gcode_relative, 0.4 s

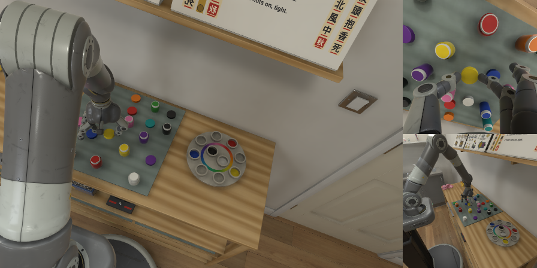R 530 150 76, 0 0 -100, -33 94 0, 36, tips 0 -31 176, 30 94 176, 0 28 178, -30 94 176. Base. Camera 85 -201 926, 57 1 -82, 29 -94 19

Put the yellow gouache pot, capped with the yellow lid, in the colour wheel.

G91 G1 X-7.9 Y-21.1 Z2.0 A0.0 B0.0 C-7.0 S21.4
